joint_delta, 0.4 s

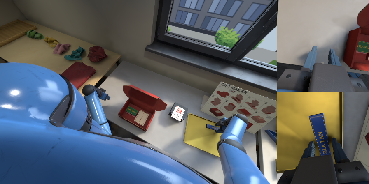R joints 28 35 39 0 -73 -122, 550 -461 785, 0 0 -100, 100 9 0, 47. L joints 49 -7 118 17 -97 -48, 361 439 924, 37 -2 -93, -6 -100 0, 34. Torso joints 750. Base. Camera 92 29 1661, 48 23 -85, 43 -90 0

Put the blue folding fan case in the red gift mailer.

R500506481500513500500 B500500500
